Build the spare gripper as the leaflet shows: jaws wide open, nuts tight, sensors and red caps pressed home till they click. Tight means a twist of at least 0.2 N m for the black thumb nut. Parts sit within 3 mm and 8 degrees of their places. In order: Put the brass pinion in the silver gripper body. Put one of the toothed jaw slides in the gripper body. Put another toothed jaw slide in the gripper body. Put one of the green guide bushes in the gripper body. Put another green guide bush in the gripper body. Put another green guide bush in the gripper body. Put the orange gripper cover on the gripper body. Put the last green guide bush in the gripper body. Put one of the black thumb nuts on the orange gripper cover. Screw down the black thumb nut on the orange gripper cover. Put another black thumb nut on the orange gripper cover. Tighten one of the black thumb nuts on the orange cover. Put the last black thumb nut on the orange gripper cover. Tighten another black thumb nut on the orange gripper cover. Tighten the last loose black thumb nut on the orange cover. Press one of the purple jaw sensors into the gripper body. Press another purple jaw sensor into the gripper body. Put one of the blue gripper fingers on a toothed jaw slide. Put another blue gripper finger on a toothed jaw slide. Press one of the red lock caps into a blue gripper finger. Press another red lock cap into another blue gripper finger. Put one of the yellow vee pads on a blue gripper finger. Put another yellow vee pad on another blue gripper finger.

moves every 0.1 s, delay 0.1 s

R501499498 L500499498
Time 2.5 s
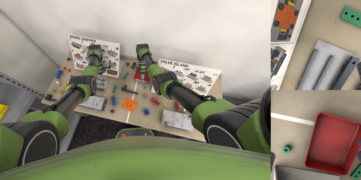C566 R515713375500600500492500600126t500425646i512574647m488574647e537628314 L436713373500600500508500400126t500575645i512426647m488426647e441627310 E496567

R501496498e499494504 L501496498e500493504
R501489498e499487504 L501489498e500487504
R500482498e499479504 L501481498e500479504
R500478498e499475504 L500478498e500475504
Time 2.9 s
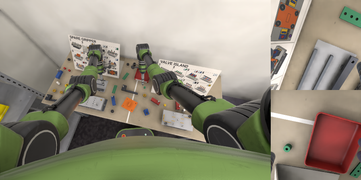C567 R515713375500600500492500600126t500425646i512574647m488574647e537629314 L437713373500600500508500400126t500575645i512426647m488426647e441628309 E496567

R500481498e499477504 L500481498e500477504
Re499485504 L500488498e500485504
Le500492504
hold
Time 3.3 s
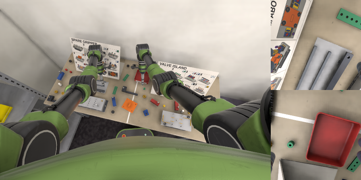C566 R515713375500600500492500600126t500425646i512574647m488574647e537628315 L436713373500600500508500400126t500575645i512426647m488426647e441627310 E496567

hold
hold
hold
R489485513505512503500t500501500 L478491505502487505500t500496500i500504500m500504500
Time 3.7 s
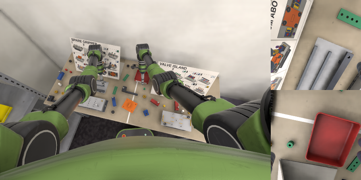C567 R515713375500600500492500600126t500425646i512574647m488574647e537628314 L436713373500600500508500400126t500575645i512426647m488426647e441627309 E496567

R480471527510524505500t500506503i500495502m500495502 L456482513505475509500t500493503i500505502m500505502
R487463535513535502500t500503500i500497500m500497500 L447470527510467509500t500497500i500503500m500503500
R504463533513541498500t500506502i500495502m500495502 L451463537514467507500t500496500i500504500m500504500
R523461534515543495500t500516504i500489503m500489503 L459457546518469504500t500493498i500503499m500503499
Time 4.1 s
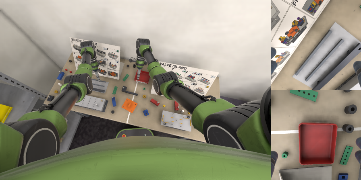C567 R511703386501599513528487595123t500430647i512570648m488570648e539629313 L421705382490599508539511409122t500570646i512431647m488431647e435625311 E496567

R536457535517542493500t500502499i500498499m500498499 L463454549520470502500t500494499i500506499m500506499
R546455533519541492500 L464453548520470501500t500497500i500501500m500501500
R553456528520541492500t500494496i500503497m500503497 L462451545520470500500t500489502i500511502m500511502
R560460519519542493500t500500498i500499499m500499499 L460449541519469499500t500495500i500505500m500505500
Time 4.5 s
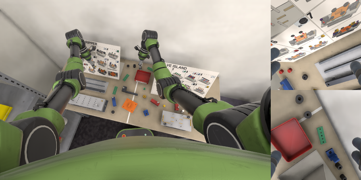C567 R525688399520594529568465565117t500433646i512567647m488567647e544634309 L407689400481595525569531434110t500563646i512436647m488436647e428620314 E496567

R564463512518542494500t500504501i500497501m500497501 L460445537518468497500t500493499i500510499m500510499
R567466504516542495500t500517503i500487503m500487503 L465442536517470495500t500499499i500508499m500508499
R570469497514541496500t500502500i500499500m500499500 L470438536518472493500t500497499i500503499m500503499
R572473491511538496500t500506501i500495501m500495501 L472436534518474491500t500496500i500504500m500504500
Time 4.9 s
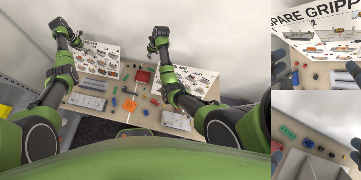C567 R546677402539586531585453522101t500442648i512560649m488560649e549638305 L395672412475590535587537466093t500557646i512446647m488446647e423616315 E496567

R573478486509536496500t500495498i500504498m500504498 L472435531518475491500t500496500i500503500m500503500
R572486480505533496500i500500498m500500498 L469433527517475490500t500497500
R571493474502531496500t500503500i500498500m500498500 L466434523517476490500t500489500i500509500m500509500
R570499470500529495500t500500499i500500499m500500499 L463433519517476490500t500497500i500503500m500503500
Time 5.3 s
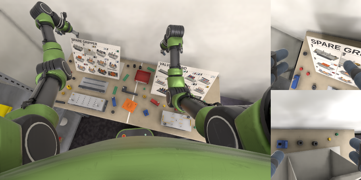C567 R571670397554582519584449480104t500439646i512561647m488561647e556641300 L384649423473585545596530502086t500552646i512449647m488449647e416609318 E496567

R570501468499528495500t500504500i500497500m500497500 L462434516518477490500t500501500i500499500m500499500
R571500469499527495500t500511501i500491501m500491501 L462433514518479490500t500504500i500497500m500497500
R572498470499526495500t500499500i500500499m500500499 L466435512518482491500
R572495471500525495500t500505500i500496500m500496500 L477454507513488494500m500499500
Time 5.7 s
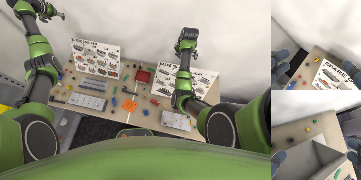C566 R596670386561579498570445454092t500447647i512555648m488555648e562642297 L371626430469578554593514533083t500551646i512451647m488451647e410603319 E496567

R573493472500525496500t500496498i500501499m500501499 L490476503
R573492472501525496500t500502499i500498500m500498500
R572492471501525497500t500499499
R571493469502524498500t500503500i500497500m500497500
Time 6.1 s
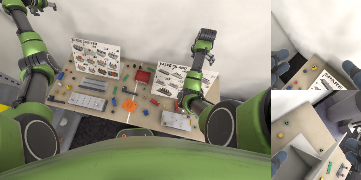C566 R622668376561576480550442436092t500446646i512555647m488555647e570641297 L366617432468575558591507541083t500551646i512451647m488450647e407601319 E496567

R570494465502524499500t500501500
R569491463502523499500t500504500
R567485463504522500500t500510500i500493500m500493500
R565475469509522500500t500501500i500499500m500499500
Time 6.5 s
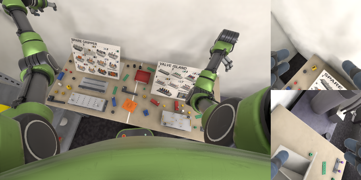C567 R646665364554576464529444423087t500448646i512552647m488552647e580639298 L366618432468575558591507541083t500551646i512451647m488450647e407601318 E496567

R561464476515523501500t500508500i500493500m500493500
R547450487523524504500t500496500i500501500m500501500 L500499498
R531439495530526507500
R523432492533529507500
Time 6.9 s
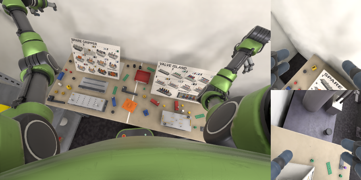C567 R665652358541585467506462408078t500453646i512548647m488548647e592634298 L366617432468575558591507541083t500551646i512451647m488450647e406601319 E496567

R523431484533531504500
R527432477531531501500
R528437475528527499500
R521455482519518498500
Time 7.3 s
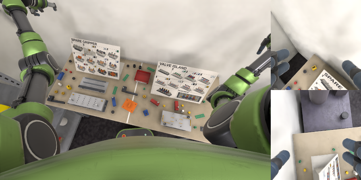C566 R674629353529595491472499404084t500449646i512550647m488550647e602630296 L366617432468575558591507541083t500551646i512451647m488450647e406601319 E496567

hold
R502493497503503499500
hold
hold
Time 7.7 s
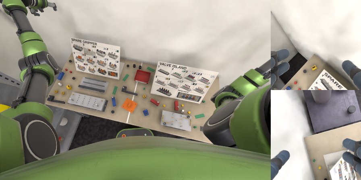C566 R678620351529596500461512409084t500449646i512550647m488550647e606628294 L366617432468575558591507541083t500551646i512451647m488450647e406601319 E496567

hold
hold
R500499497 L500498496
R500499496 L499498496
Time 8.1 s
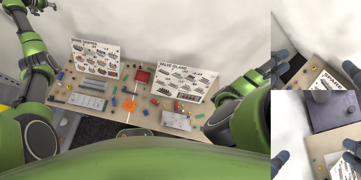C566 R678620350530596500461512409084t500449646i512550647m488550647e606628294 L366617432468575558591507541083t500551646i512451647m488450647e406601319 E496567

L499498496
R499499497
hold
hold
hold
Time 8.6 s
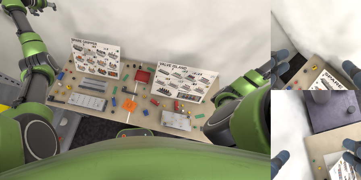C566 R678620350530596500461512409084t500449646i512550647m488550647e606628293 L366617431468575558591507541083t500551646i512451647m488450647e406601318 E496567

L504513487493511508500
L507526475485524515500
L510536466481533521500
L511538463481536522500
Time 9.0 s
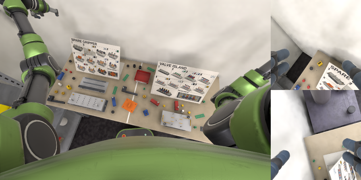C566 R678620350530596500461512409084t500449646i512550647m488550647e606628293 L368623426469577556595521524083t500551646i512451647m488450647e406602318 E496567

R499499499 L512539462486536525500
L512540462492536528500
L512540462496535531500
L511540462497534532500
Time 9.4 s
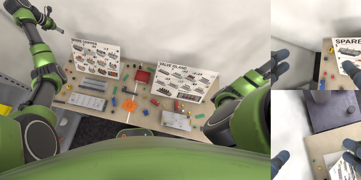C566 R678620350530596500461512409084t500449646i512550647m488550647e606628293 L372636414469575558584551479083t500551646i512451647m488450647e410612313 E496567

L511539462493534532500
L512540462488534531500
L512539463483533529500
L511539464480533527500
